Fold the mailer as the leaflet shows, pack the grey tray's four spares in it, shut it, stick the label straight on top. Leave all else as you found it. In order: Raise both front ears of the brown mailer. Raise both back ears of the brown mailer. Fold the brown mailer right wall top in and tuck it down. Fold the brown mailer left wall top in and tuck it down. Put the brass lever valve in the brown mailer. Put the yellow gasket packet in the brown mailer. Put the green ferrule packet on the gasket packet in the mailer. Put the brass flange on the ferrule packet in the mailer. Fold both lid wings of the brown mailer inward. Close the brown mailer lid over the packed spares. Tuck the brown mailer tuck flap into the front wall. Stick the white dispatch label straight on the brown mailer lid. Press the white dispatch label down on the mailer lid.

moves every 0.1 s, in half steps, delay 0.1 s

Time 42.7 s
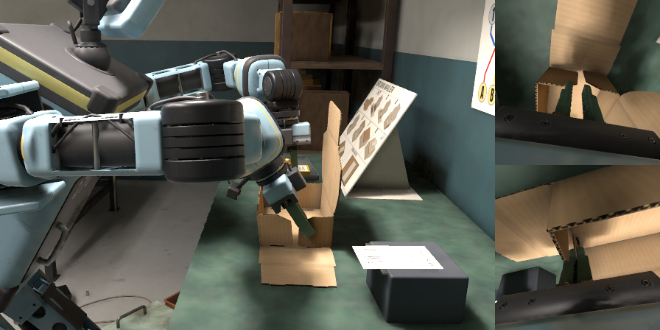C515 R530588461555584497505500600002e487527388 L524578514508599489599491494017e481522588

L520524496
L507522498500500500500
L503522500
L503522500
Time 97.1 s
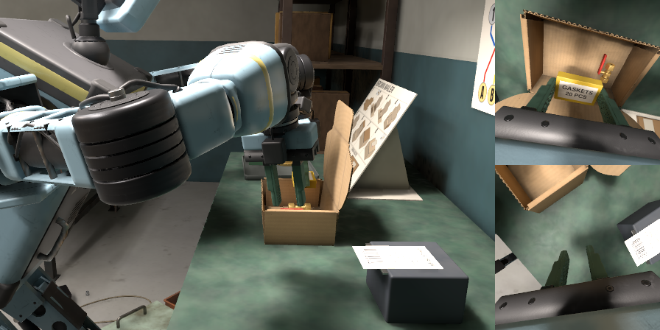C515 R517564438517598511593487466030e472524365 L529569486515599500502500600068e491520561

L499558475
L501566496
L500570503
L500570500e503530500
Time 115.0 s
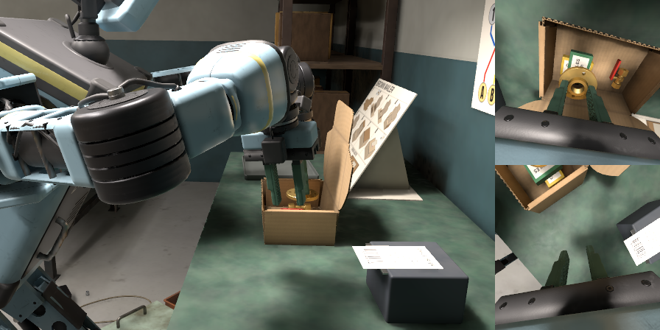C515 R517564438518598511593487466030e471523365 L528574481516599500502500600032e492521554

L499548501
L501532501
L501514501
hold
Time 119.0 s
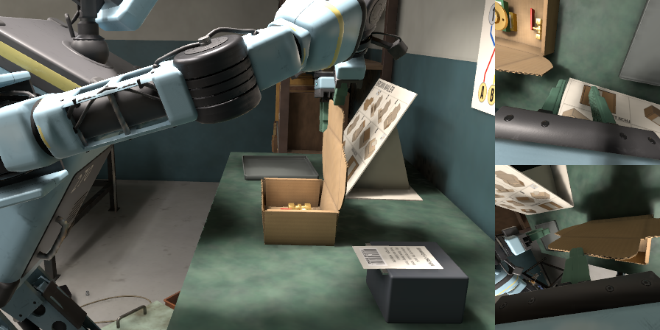C515 R543529489502582558500558418000e490511410 L548554545500599486502514599041e482519587

R460532499
R473544500
R490562502
R504580501
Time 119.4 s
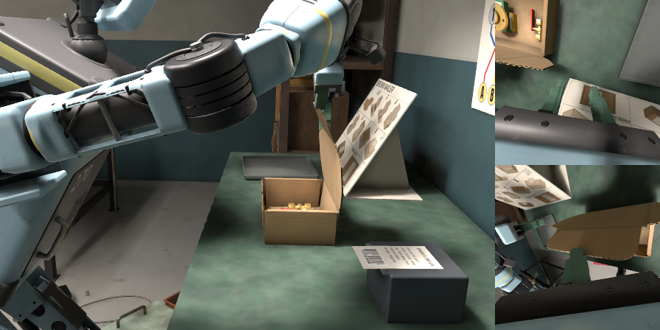C515 R535532490502581559500559419000e489513401 L548554545500599486502514599041e482519587

R510566501
R504544501e500514492
R500538500
R499536499
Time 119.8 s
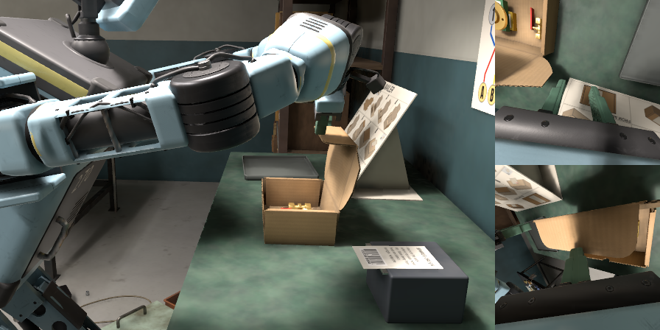C515 R536545490501582558499558418000e489519399 L548554545500599486502514599041e482519587

R501526499
hold
hold
hold
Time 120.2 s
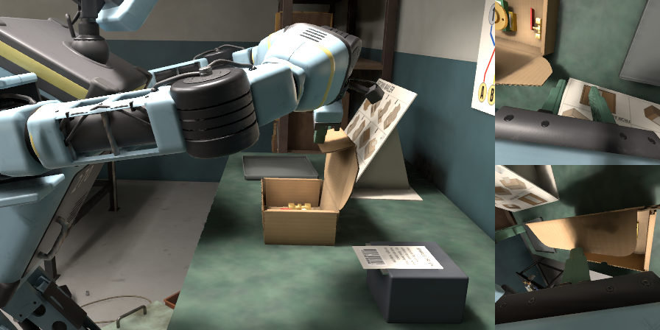C515 R536548490501582558499558418000e490520398 L548554545500599486502514599041e482519587

R493472499 L500500500500500500460
R486442498
R483436480
R484452461 L500500500
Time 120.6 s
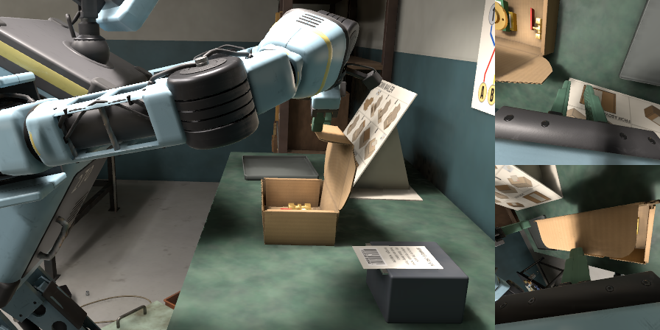C515 R534541489501582557500557418000e489517398 L548554545500599486502514599017e482519587

R485456448
R490462442497500500500
R502488423483500501500 L500500494
R515520403467500500500 L499500489
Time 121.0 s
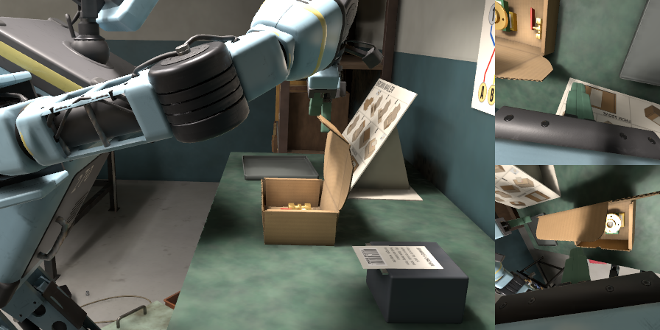C515 R531532477501583556499556417000e485513391 L548554545500599486502514599000e482519587

R523536394459498501500 L501500484
R525538391456500501500 L501500484
R524538395456500501500 L499500486
R525540404459500501500e494488497 L498502487
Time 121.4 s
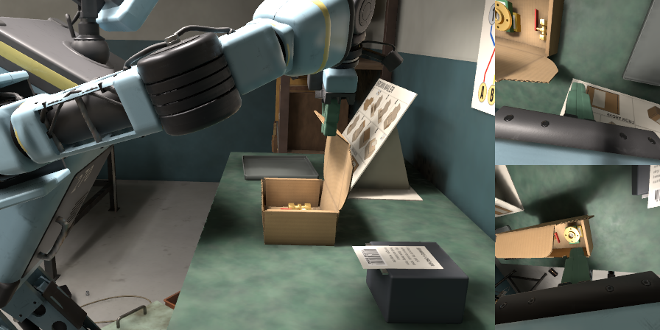C515 R537540452501597525499525403000e483510388 L548554541500599486502514599000e483519585

R528546445475500501500 L499500486500498500500
R532552488 L501500487
R535558512 L501500487
R533552514 L501500487
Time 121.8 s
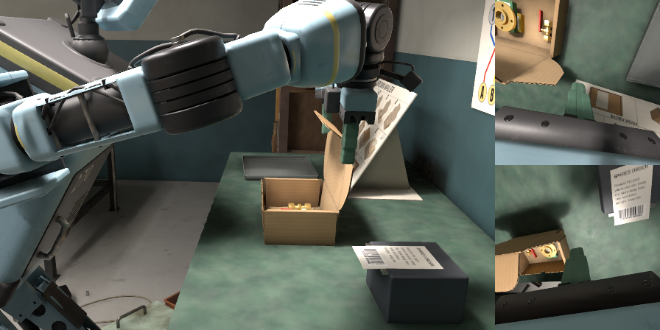C515 R542550445500599514499514401000e484511389 L548554539500599486501514599000e483519584

R520530507
R506510503
hold
hold
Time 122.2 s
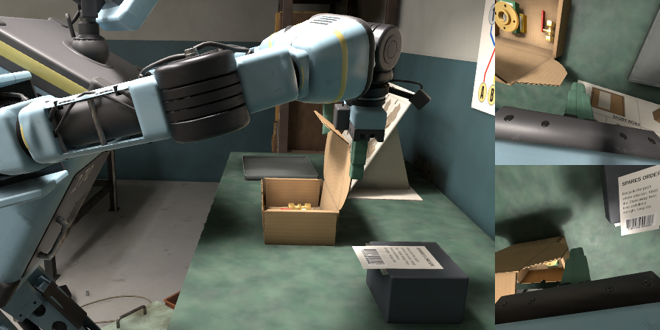C515 R546555447500599514499514401000e486515392 L548554537500599486501514599000e484519583

R501500511 L498502487
R500502524 L494502473
R499502531 L494502468
R499502528 L496500472
